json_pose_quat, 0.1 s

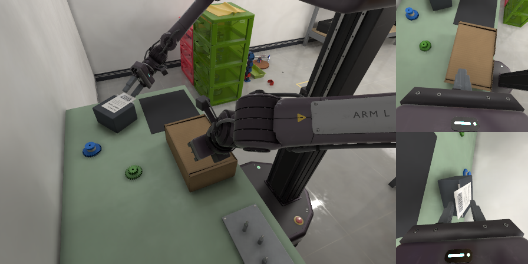R 581 -343 889, 76 50 -42, 35 23 91, 40. L 448 96 946, 8 -57 -82, -99 -14 0, 0. Base. Camera 612 465 1396, -28 -67 -69, -93 38 0
{"right": {"position": [0.581, -0.343, 0.889], "rotation": [0.256, 0.402, 0.740, 0.475], "gripper": 0.040}, "left": {"position": [0.448, 0.096, 0.946], "rotation": [0.198, 0.719, -0.626, 0.225], "gripper": 0.000}, "base": [0.000, 0.000, 0.000]}

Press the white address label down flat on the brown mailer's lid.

{"right": {"rotation": [0.256, 0.402, 0.742, 0.472], "gripper": 0.000}, "left": {"rotation": [0.199, 0.720, -0.626, 0.225]}}
